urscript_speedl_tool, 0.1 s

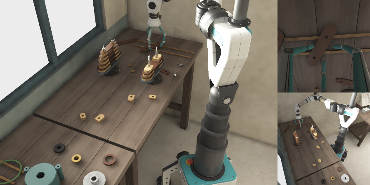R 74 1018 1758, 0 100 0, 51 0 -86, 79, tips 0 -47 200, 39 23 199, -39 23 200. Base. Camera 1051, -2 63 78, 100 3 0

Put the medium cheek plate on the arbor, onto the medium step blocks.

speedl(in_tool([-0.017, -0.025, 0.056, 0.00, 0.00, 0.00]), a=5)
rq_move(139)
set_thumb([0.000, 0.012, -0.001])
set_index([0.000, 0.000, 0.000])
set_middle([0.000, 0.000, 0.000])
set_base([0.000, 0.000, 0.00])
